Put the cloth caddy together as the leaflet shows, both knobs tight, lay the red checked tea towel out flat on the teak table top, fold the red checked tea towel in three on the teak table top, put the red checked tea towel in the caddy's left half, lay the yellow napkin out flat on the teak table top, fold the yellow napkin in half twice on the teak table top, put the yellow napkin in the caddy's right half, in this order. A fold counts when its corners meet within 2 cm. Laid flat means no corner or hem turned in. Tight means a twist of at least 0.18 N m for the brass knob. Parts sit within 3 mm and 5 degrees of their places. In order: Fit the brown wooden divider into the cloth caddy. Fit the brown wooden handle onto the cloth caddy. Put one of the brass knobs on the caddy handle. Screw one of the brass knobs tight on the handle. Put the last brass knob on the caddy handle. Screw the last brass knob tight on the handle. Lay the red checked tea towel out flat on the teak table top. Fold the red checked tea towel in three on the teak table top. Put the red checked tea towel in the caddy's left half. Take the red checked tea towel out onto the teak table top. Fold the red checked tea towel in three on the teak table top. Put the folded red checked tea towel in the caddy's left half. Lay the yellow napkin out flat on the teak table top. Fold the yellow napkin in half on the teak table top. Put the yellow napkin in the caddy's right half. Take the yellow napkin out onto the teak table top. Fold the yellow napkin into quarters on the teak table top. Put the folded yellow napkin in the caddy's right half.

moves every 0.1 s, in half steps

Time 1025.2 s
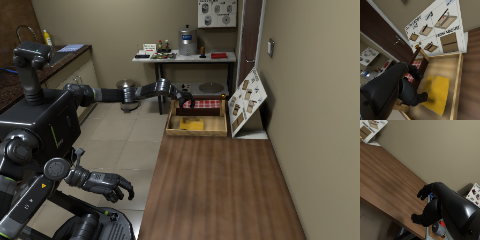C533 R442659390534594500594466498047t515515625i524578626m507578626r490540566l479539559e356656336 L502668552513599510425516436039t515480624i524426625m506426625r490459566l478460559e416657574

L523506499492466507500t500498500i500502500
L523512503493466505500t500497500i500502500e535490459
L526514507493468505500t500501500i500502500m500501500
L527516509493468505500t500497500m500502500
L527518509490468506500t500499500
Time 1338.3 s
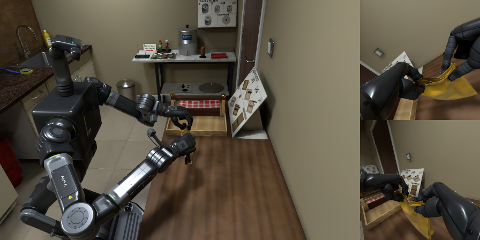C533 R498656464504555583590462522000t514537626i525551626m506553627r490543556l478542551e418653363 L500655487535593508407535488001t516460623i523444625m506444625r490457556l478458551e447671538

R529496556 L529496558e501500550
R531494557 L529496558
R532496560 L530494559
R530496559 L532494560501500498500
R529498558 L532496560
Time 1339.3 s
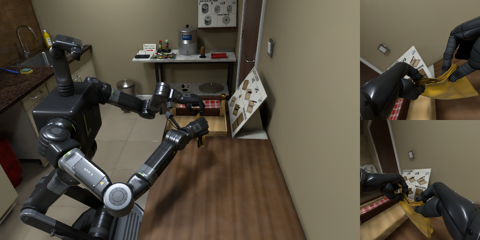C533 R513656493504555583590462521000t514537626i525551626m506553627r490543556l478542551e440658387 L516654515536593510408537488001t516460623i523444625m506444625r490457556l478458551e444672559

R529496558 L527498557501500498500
R528496560 L526498559
R525496560 L524498558501498498500
R525494560e527492557 L524496558
R525496560 L525498560
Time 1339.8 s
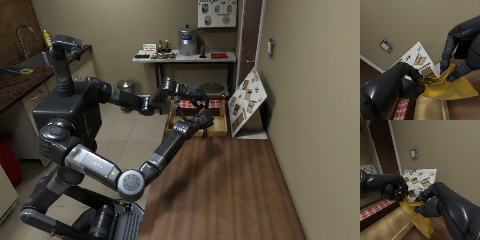C533 R521655508504555583590462521000t514537626i525551626m506553627r490543556l478542551e447658401 L523654530536592511408538487001t516460623i523444625m506444625r490457556l478458551e442671567

R525498560 L525500565
R525500560 L524500567
R526500563 L524498567
R523500564 L524500562
R521502563 L523502559
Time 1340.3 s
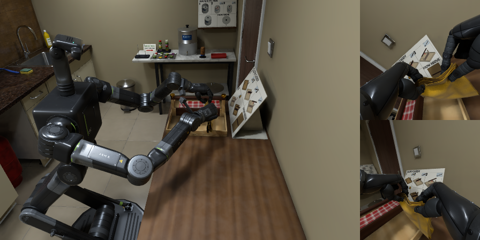C533 R527656524504556583590462521000t514537626i525551626m506553627r490543556l478542551e453656418 L529655546536593511408537487001t516460623i523444625m506444625r490457556l478458551e438670575

R520502560 L522504557
R520504558e510480564 L522502557503500499500
R518502552 L521504551
R516504547501500498500 L520506549
R515514541e501484555 L515516544e488496523
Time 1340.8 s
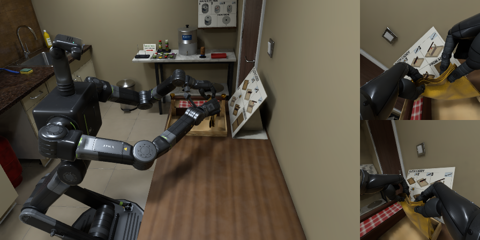C533 R532658538504555583590461522000t514537626i525551626m506553627r490543556l478542551e455651433 L535657560536592512408538488001t516460623i523444625m506444625r490457556l478458551e436668581

R513524536502502496500e499486549 L510524537
R510526528 L506526528
R506520519e496496534 L504520518
R501512507498500499500 L500512509
hold
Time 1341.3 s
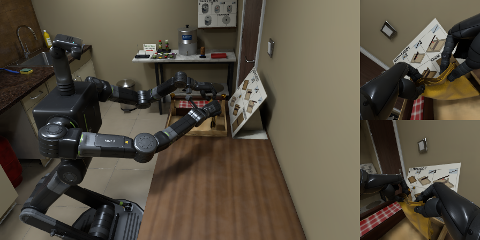C533 R535663544505555583589460521000t514537626i525551626m506553627r490543556l478542551e454649442 L537663566536592512408538488001t516460623i523444625m506444625r490457556l478458551e433669584

R497496496
hold
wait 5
R494496495 L498496495
R495496493 L499496493
hold
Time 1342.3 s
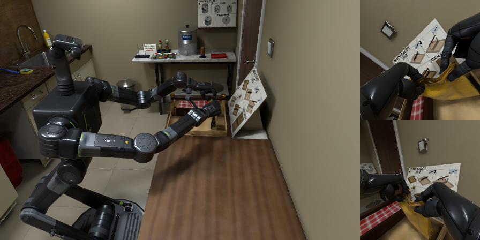C533 R535663543505556583589460521000t514537626i525551626m506553627r490543556l478542551e455649442 L537663566536592512408538488001t516460623i523444625m506444625r490457556l478458551e433669584

L497496496
hold
hold
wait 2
R494500499 L496500500
R494506499501500498500e500500500 L493506501
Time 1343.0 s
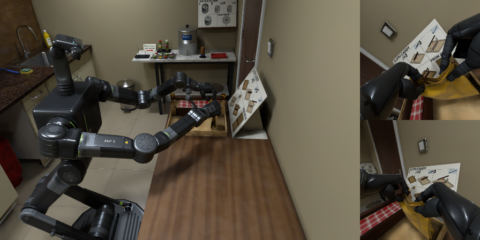C533 R534664543505555583589460521000t514537626i525551626m506553627r490543556l478542551e455649441 L536663566536592512408538488001t516460623i523444625m506444625r490457556l478458551e433669584

R493512501 L490510502499500497500
R491514500 L487514502
R486518502501500498500e499504497 L483516502500500496500
R484520501 L480518503
R484520501499500497500e504494493 L480518503503500495500
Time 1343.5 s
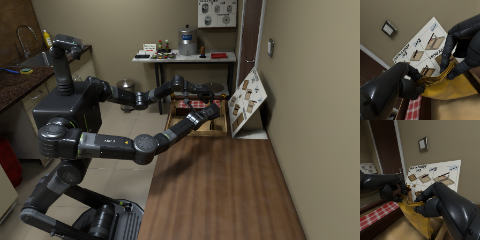C533 R532669544506555583589459521000t514537626i525551626m506553627r490543556l478542551e454650440 L533667567539591512409540488001t516460623i523444625m506444624r490457556l478458551e428672586

R481522501499500497500 L478520502503500495500
R479518501500500496500e501504489 L477522501501500494500
R475520500e495520488 L477518501501500494500
R470516500500498496500 L475518500503500495500
R471514499500500496500 L475516500503500495500
